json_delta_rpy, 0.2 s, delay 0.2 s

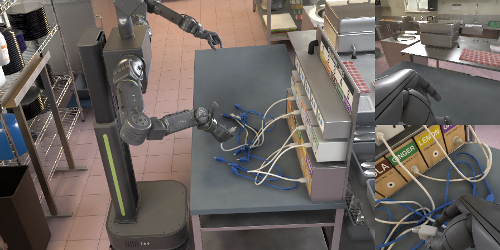R 469 -249 105, 36 75 -55, 62 -64 -46, 6, tips 12 26 105, 14 50 106, 6 38 53, -9 37 47, -18 36 43. L 446 355 228, 42 -50 -76, -77 -64 0, 17, tips 13 -19 104, 13 -60 105, 5 -37 62, -8 -34 56, -18 -33 50. Base. Camera 412 -1790 1178, -7 83 -55, 100 2 -9

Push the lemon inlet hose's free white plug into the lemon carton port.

{"right": {"position": {"x": 8.9, "y": -19.2, "z": -3.1}, "rotation": {"roll": 1.7, "pitch": 1.4, "yaw": -6.0}, "grip": 0.00}}
